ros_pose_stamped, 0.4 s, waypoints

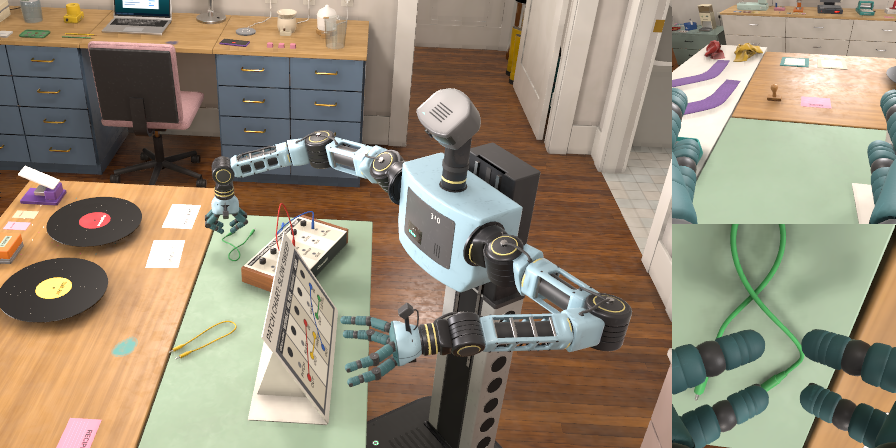R 403 -635 54, 0 0 -100, 93 -36 0, 18, tips 19 -17 109, 19 17 109, -19 17 109, -19 -17 109. L 544 329 391, 88 -45 -15, -45 -89 0, 112, tips 19 66 131, 19 -66 131, -19 -66 131, -19 66 131. Base. Camera 1134 1234 1374, -43 -72 -54, -86 50 2
right_pose: {position: {x: 0.4028, y: -0.6351, z: 0.0535}, orientation: {x: -0.825, y: -0.566, z: 0.000, w: 0.001}}
right_gripper: {position: 0.0176}
right_thumb: {thumb_x: 0.0186, thumb_y: -0.0171, thumb_z: 0.1087}
right_index: {index_x: 0.0186, index_y: 0.0167, index_z: 0.1085}
right_middle: {middle_x: -0.0186, middle_y: 0.0171, middle_z: 0.1092}
right_ring: {ring_x: -0.0186, ring_y: -0.0170, ring_z: 0.1088}
left_pose: {position: {x: 0.5445, y: 0.3286, z: 0.3909}, orientation: {x: 0.738, y: -0.177, z: 0.633, w: 0.154}}
left_gripper: {position: 0.1117}
left_thumb: {thumb_x: 0.0186, thumb_y: 0.0661, thumb_z: 0.1311}
left_index: {index_x: 0.0186, index_y: -0.0661, index_z: 0.1310}
left_middle: {middle_x: -0.0186, middle_y: -0.0661, middle_z: 0.1310}
left_ring: {ring_x: -0.0186, ring_y: 0.0661, ring_z: 0.1310}
base: {forward: 0.0000, left: 0.0000, turn_left: 0.000}

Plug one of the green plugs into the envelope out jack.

right_pose: {position: {x: 0.3883, y: -0.6647, z: 0.0414}, orientation: {x: -0.946, y: -0.324, z: -0.003, w: 0.001}}
right_gripper: {position: 0.0181}
right_thumb: {thumb_x: 0.0186, thumb_y: -0.0177, thumb_z: 0.1091}
right_index: {index_x: 0.0186, index_y: 0.0176, index_z: 0.1092}
right_middle: {middle_x: -0.0186, middle_y: 0.0176, middle_z: 0.1092}
right_ring: {ring_x: -0.0186, ring_y: -0.0172, ring_z: 0.1089}
left_pose: {position: {x: 0.5444, y: 0.3287, z: 0.3907}, orientation: {x: 0.738, y: -0.176, z: 0.633, w: 0.154}}
